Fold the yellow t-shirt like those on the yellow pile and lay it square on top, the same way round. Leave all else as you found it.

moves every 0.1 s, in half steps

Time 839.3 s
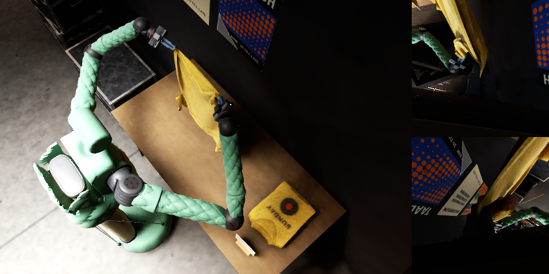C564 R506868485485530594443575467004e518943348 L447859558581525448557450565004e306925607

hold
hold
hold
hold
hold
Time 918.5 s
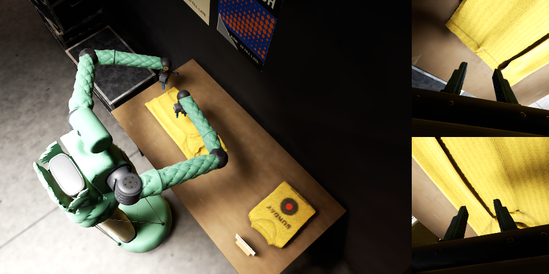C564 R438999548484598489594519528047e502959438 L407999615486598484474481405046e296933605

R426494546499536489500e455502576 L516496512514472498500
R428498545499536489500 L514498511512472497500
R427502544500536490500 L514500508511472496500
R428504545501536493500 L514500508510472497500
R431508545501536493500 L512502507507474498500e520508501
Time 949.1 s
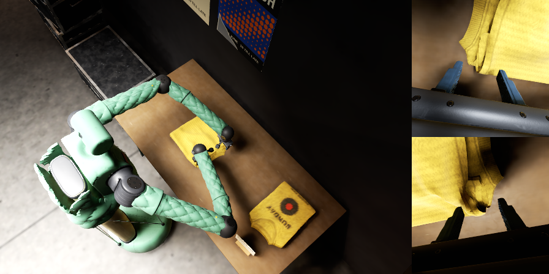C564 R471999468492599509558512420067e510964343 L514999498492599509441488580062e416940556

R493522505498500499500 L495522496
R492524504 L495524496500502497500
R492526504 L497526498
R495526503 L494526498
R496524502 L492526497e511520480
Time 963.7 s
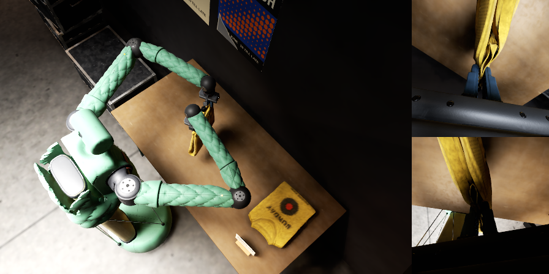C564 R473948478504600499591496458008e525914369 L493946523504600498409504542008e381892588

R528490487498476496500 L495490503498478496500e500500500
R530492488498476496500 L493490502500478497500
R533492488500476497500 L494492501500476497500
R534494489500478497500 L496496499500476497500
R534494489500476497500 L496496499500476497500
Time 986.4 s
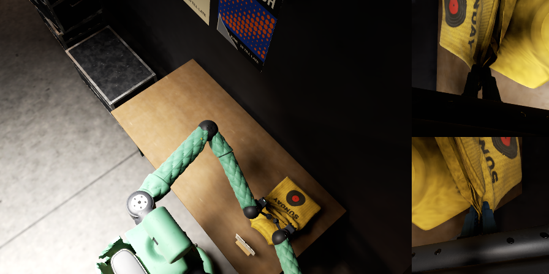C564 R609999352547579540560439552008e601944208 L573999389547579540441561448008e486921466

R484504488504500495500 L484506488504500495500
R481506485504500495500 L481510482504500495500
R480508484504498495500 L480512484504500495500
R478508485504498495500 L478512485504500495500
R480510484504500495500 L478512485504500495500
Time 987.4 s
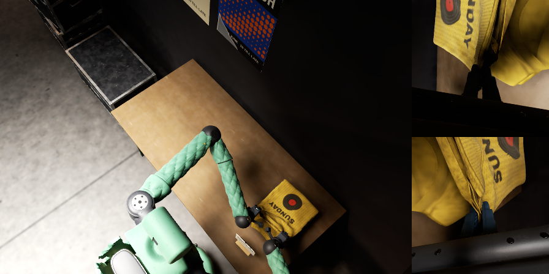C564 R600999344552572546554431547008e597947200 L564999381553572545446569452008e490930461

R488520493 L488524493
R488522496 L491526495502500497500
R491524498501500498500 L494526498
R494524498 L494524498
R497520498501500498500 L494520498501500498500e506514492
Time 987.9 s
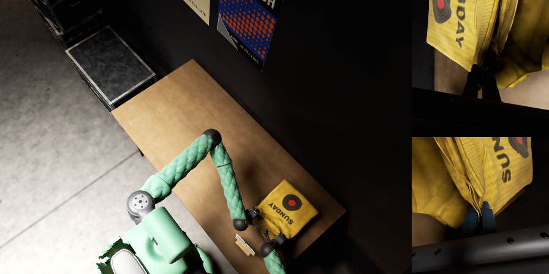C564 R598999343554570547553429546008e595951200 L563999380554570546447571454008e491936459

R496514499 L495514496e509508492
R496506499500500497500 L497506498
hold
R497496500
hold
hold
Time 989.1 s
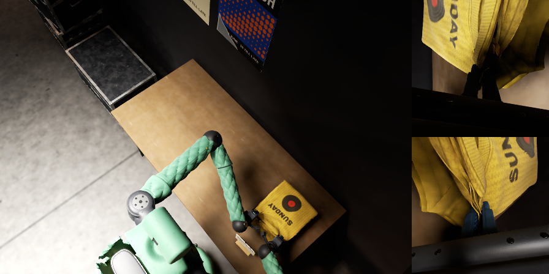C564 R596999341554570547552428546008e594952199 L562999379554570547448572454008e492938458

R494498498
hold
hold
R498498499500500500520 L497498500500500500519
hold
hold
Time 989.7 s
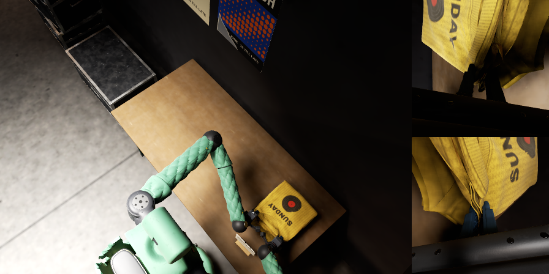C564 R596999340554570547552428546018e594952199 L562999379554570547447572454027e492938458

hold
hold
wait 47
R495492496 L493492499
R493486489 L488486498
R490480484 L481480498
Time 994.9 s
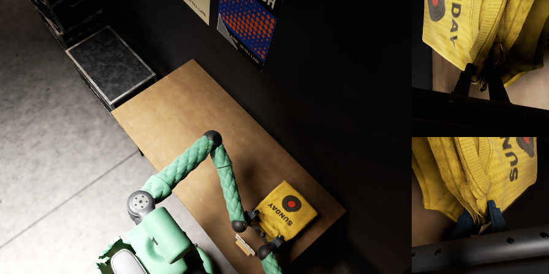C564 R596999340554570547552428546029e594951198 L561999379554570547447572454027e492937458

R488476480 L475478496
R486472479 L473476496
R490474477 L473476496
R492474478 L474474500
R495474478 L473474502e494486508
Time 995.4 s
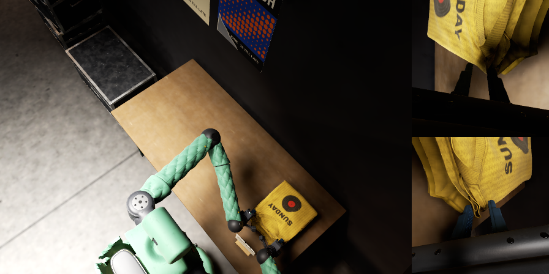C564 R593999334554570547552428546029e592946192 L555999378554570547448572454027e490935461

R496474479 L476474504e495478509
R498472480 L478472505e493482509
R502470481 L481470508e488486511
R504470482 L480470509e487484513
R504470482 L481470511e487482513
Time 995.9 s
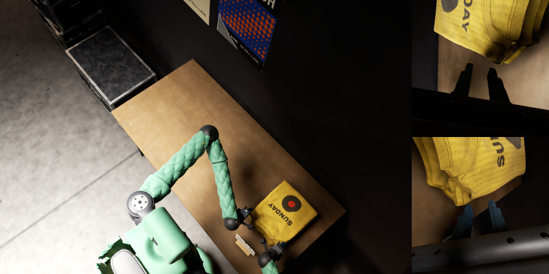C564 R594999329554570547552428546029e590940186 L550999379554570547447572454027e487930464

R501472483 L483472509e488484511
R501476486 L487476507e493482509
R503480490 L491482505e495488506
R501488496 L493490502
hold
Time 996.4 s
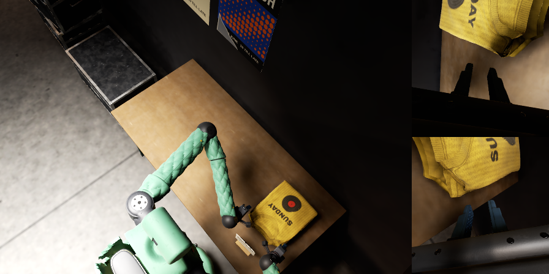C564 R595999325554570547552428546029e588936182 L547999381554570547447572454027e485927466

hold
hold
hold
R504486495495500506500 L494486511495500506500
R515474491490500513500 L491474524488500511500
R527460486482502519500 L490460541483500518500
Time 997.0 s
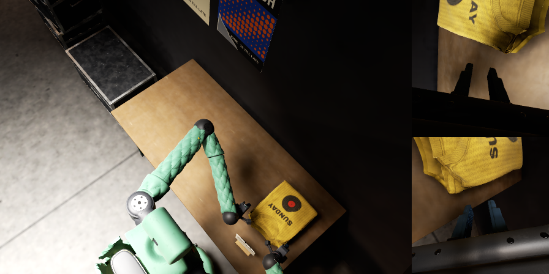C564 R598999324550575543557434549029e588933181 L546999384550575543443566450027e481924469

R534450483479502524500 L487452551479500524500
R537444483476500527500 L485444552476500527500e423434549
R537444479476500527500e509468507 L484442549475500528500
R539442477475500528500 L485440547475500528500
R536444480476500527500 L487442548476500524500
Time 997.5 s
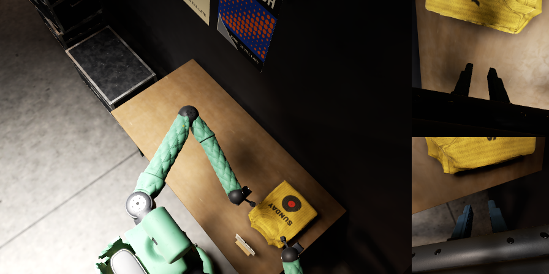C564 R608995318530592524570462561029e589924180 L543995397529592525430538439027e461907481

R528456484480500522500 L488456541480500522500
R519464489485500516500 L492466529485500516500
R509480492491500508500 L496482515491500508500
hold
R498496499
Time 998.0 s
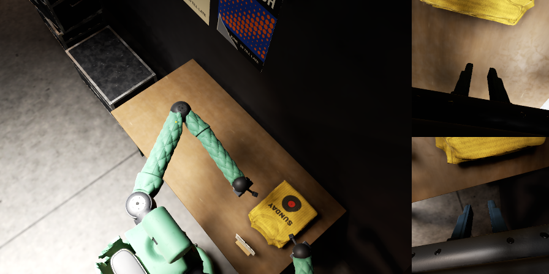C564 R612989316520597516573474564029e591922182 L542989403520597515427525436027e451903485

R497496500500500500500
L496498499
hold
hold
hold
R496490492500500500540 L488490503500500500540
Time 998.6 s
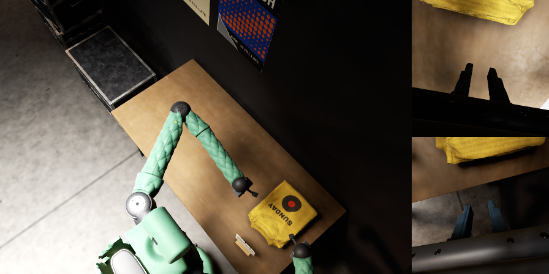C564 R612989316520597516573475564029e591922182 L542989403520597515427525436027e451903485

R495482483499500502540 L477482507499500502540
R496472473498500503540 L466474511498500503540
R493466467496500505540 L456468514496500505540
R494464462496500505540 L452462515496500505540
R496462461496500505525 L450460514496500505524
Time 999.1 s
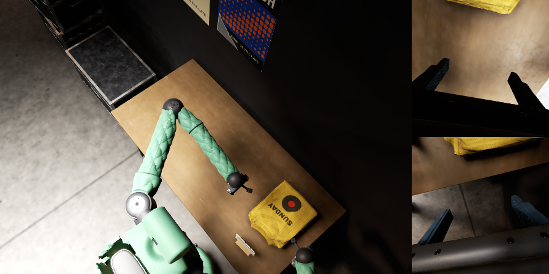C564 R612982308517598513573479564110e586918176 L532982406517598513427521435110e441899487

R497462462496500505500 L450460514496500505500
R496462463496500505500 L453464514496500505500
R496470469495500503500 L462470516496500505500e462482506
R497478478 L471478510
R499486489 L484488508
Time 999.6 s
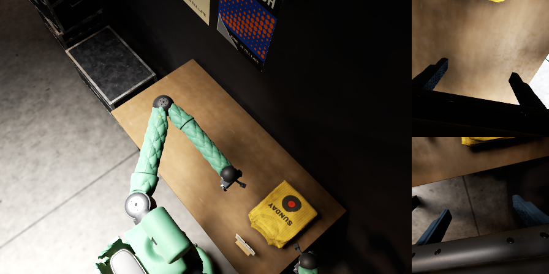C564 R612975300514598511574483565110e581914170 L523975409514598510426517435110e428895490

L493496502
hold
hold
hold
hold
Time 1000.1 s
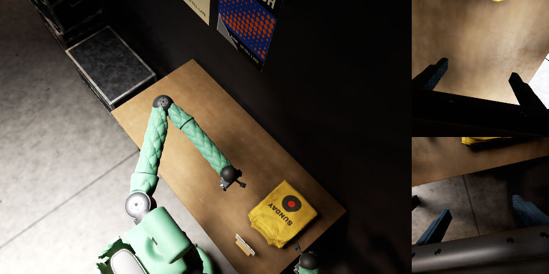C564 R612975300514599510574483565110e581914170 L523975409514599510426517435110e428895490

hold
hold
hold
hold
hold
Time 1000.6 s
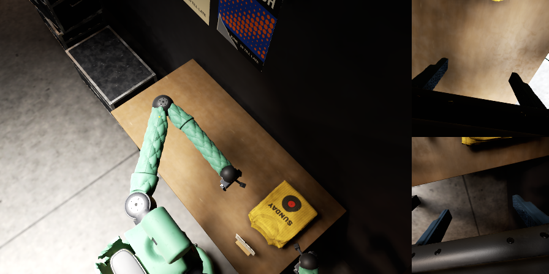C564 R612975300514598510574483565110e581914170 L523974409514599510426517435110e428895490

hold
hold
hold
hold
hold
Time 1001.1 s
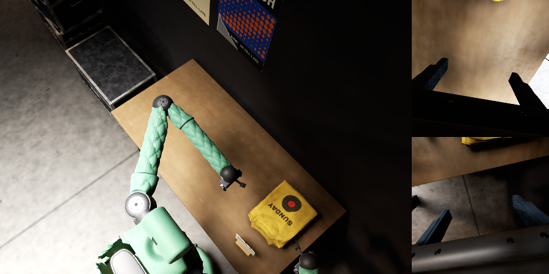C564 R612975300514598510574483565110e581914170 L523974409514599510426517435110e428895490

done
